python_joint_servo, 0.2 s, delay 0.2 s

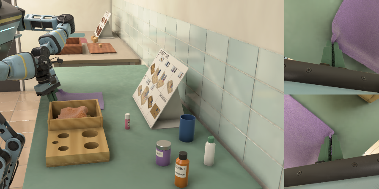R joints 93 56 -87 125 56 -75 103, 449 -220 834, 29 7 -95, -48 -85 -21, 4. L joints 117 5 -112 113 -112 79 -36, 390 -11 836, 29 8 -95, 51 -86 9, 3. Torso joints 419. Base. Camera 905 -1647 1391, -3 94 -33, 100 4 2
right.servo_j([1.619, 0.974, -1.519, 2.181, 0.970, -1.308, 1.803])
right.gripper.move(0.004)
left.servo_j([2.038, 0.086, -1.963, 1.968, -1.959, 1.379, -0.623])
left.gripper.move(0.003)
torso.move(0.419)
base.move(0.000, 0.000, 0.000)

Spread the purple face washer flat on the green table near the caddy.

right.servo_j([1.620, 0.988, -1.515, 2.203, 0.973, -1.315, 1.808])
right.gripper.move(0.040)
left.servo_j([2.042, 0.081, -1.956, 1.979, -1.953, 1.390, -0.605])
left.gripper.move(0.039)
